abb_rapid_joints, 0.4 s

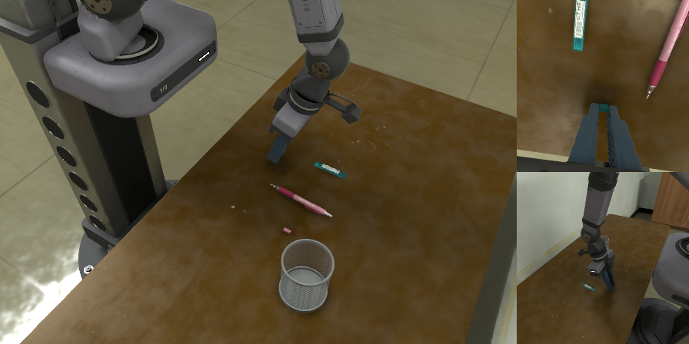R joints -18 42 121 10 35 9, 310 110 490, -30 0 -95, 1 -100 -1, 13. Torso joints 514. Camera 611 -457 1145, -35 57 -74, 85 53 0
MoveAbsJ [-18.3,41.6,120.5,9.7,34.9,8.8], vmax, fine, tool0;
g_MoveTo 12.7;
Set_torso [514.3];

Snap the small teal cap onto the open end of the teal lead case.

MoveAbsJ [-15.1,55.5,98.0,9.4,61.4,6.3], vmax, fine, tool0;
g_MoveTo 9.3;
